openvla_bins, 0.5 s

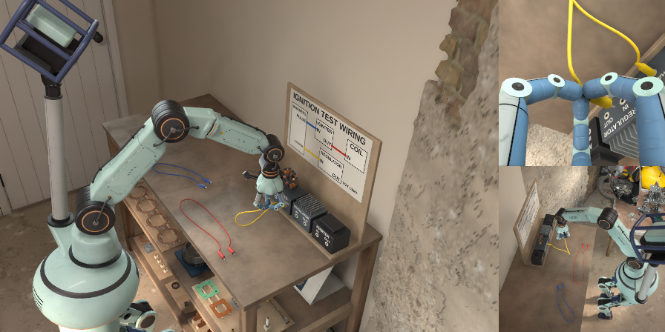R 68 148 1752, -1 81 58, 83 -32 46, 3, tips 0 -8 131, 9 4 132, -9 4 131. Base. Camera 1258, 1 -81 -59

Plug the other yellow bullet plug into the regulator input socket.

128 128 128 128 128 128 0 128 128 128 128 128 128 128 128 128 127 113 128
